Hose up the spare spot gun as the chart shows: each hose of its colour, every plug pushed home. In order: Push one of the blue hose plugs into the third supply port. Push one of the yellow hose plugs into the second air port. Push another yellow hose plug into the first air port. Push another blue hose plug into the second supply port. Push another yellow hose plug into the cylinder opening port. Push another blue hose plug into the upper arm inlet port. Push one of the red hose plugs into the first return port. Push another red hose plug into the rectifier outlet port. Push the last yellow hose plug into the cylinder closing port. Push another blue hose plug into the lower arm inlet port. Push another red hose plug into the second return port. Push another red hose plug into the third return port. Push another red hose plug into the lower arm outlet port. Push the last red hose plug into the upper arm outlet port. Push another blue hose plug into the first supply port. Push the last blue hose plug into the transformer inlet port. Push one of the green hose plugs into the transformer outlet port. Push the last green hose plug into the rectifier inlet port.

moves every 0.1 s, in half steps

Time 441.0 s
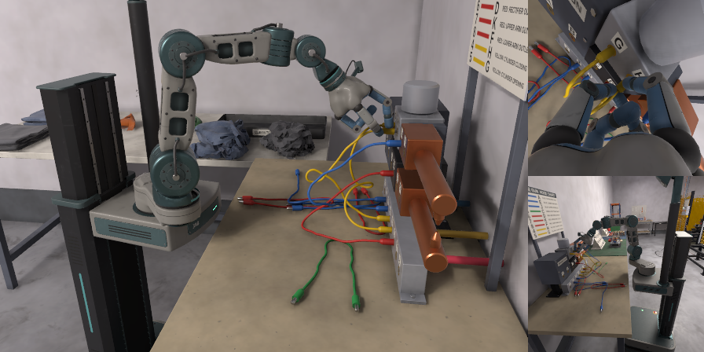C522 R568580520566575502504500400000t500489658i528500659m500507654r523500598e455529504

Ri501500498
Rt500489498i503500498
Rt500490500i501500499m500507500
Rt500497501m500510502
Rt500500502i498500501m500508503
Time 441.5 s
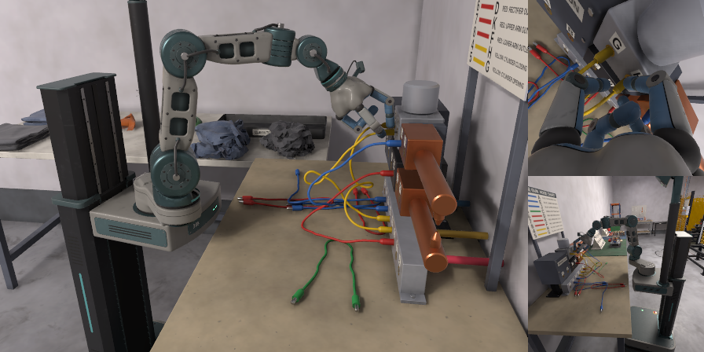C522 R569580520566575502503500400025t500474657i530500657m500518655r523500598e455529504

Rt500503501
Ri499500501m500502502
Rt500502500
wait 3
R498500505499512494500
R495500509500524487500
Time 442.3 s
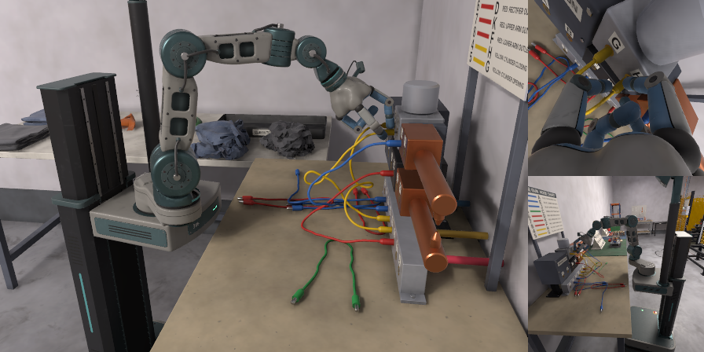C522 R569580520567574500500500400025t500478657i529500658m500522657r523500598e455529504

R492500512500528485500
R493500508498526486500
R495500504498516492500
hold
hold
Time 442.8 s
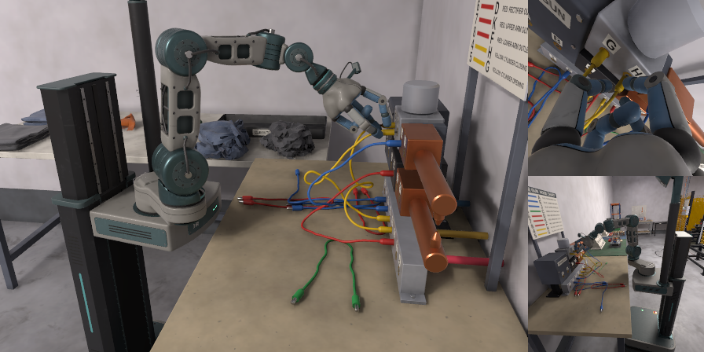C522 R567580521573567488483500401025t500478657i529500658m500522657r523500598e454528506

hold
hold
Rt500512500m500492500
hold
Rt500511500m500491499
Rm500489497
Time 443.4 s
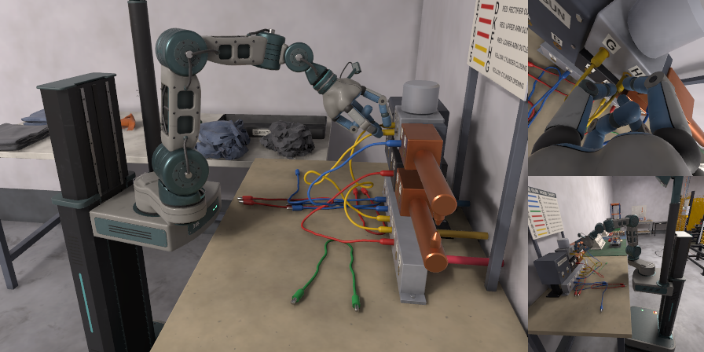C522 R568580521573567488483500401008t500489658i529500658m500515657r523500598e454528506

Rm500488496
hold
Rt500501499
Rt500502498
Rt500504497
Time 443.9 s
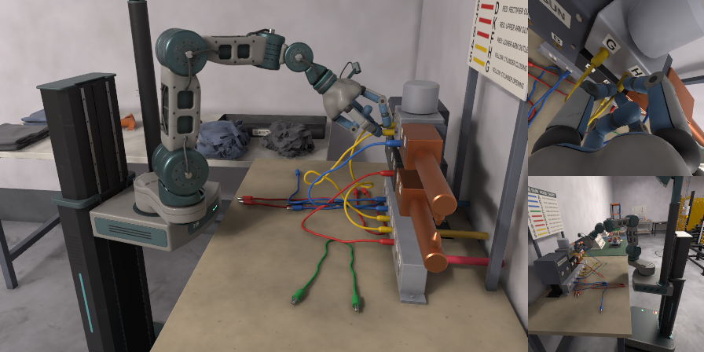C522 R567580521573567488483500401002t500489658i529500658m500510657r523500598e454528506

Rt500506497
Rt500504499
hold
Rt500506498
Rt500507497
R502500499499498498500t500508496
R505502496499494498500t500508496
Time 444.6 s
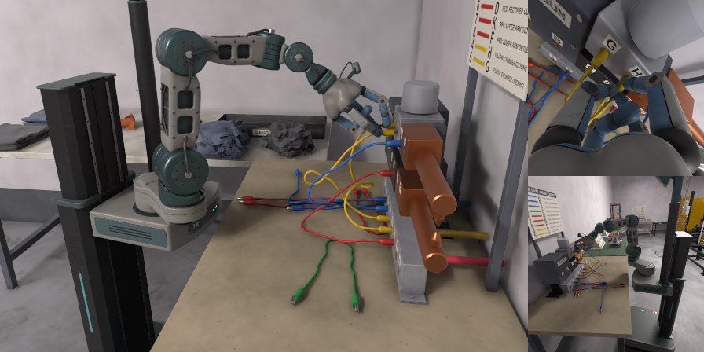C522 R568580521573567488484500401001t500490658i529500658m500510657r523500598e454528506

R510502493499494498500t500508495m500489493
R517500494502496499500t500509495m500484490
R525500493502498499500t500509495
R532500492m500484490
R536500492
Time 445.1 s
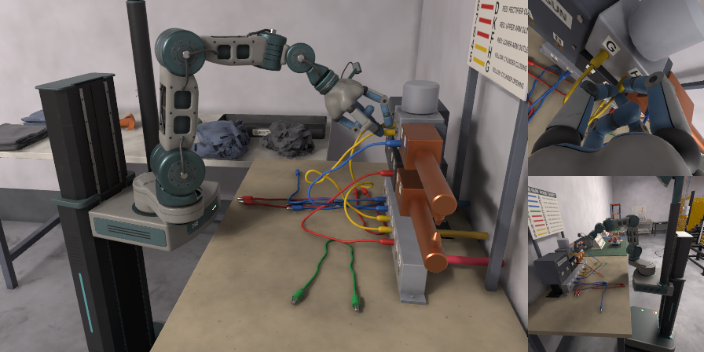C522 R569580521574567491488500401000t500490657i529500658m500510656r523500598e454529506

R535502495
R532504494
hold
hold
R523506493
R518506496
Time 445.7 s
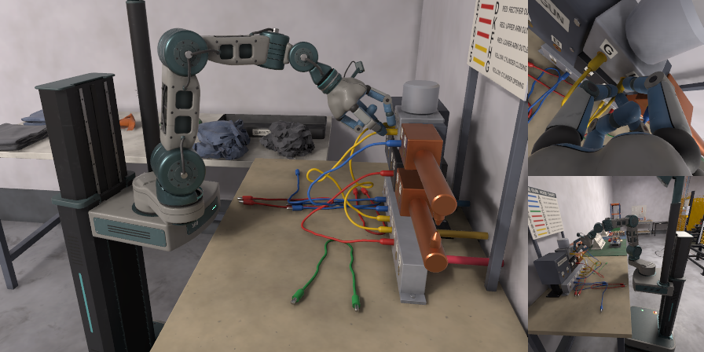C522 R570579521574567491488500401000t500491657i529500658m500510655r523500598e456529506

R509506496
R501506497
R496506497t500500501m500491497
R495506498m500489496
Rt500500501
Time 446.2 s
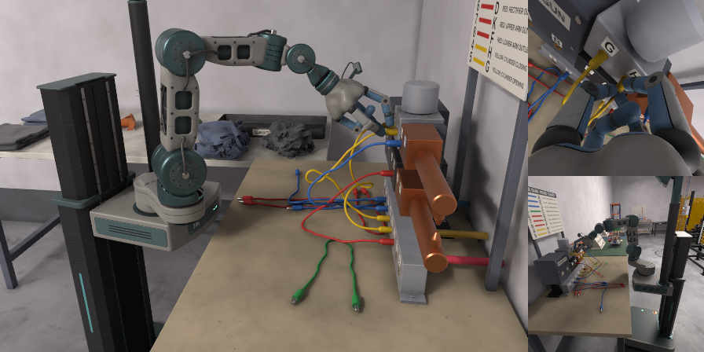C522 R569580521574566491487500401002t500490658i529500658m500510656r523500598e453528505

Rt500502500m500486493
Rt500502499m500491495
Rt500504498m500493496
Rt500505497m500494496
Rt500490498m500508500
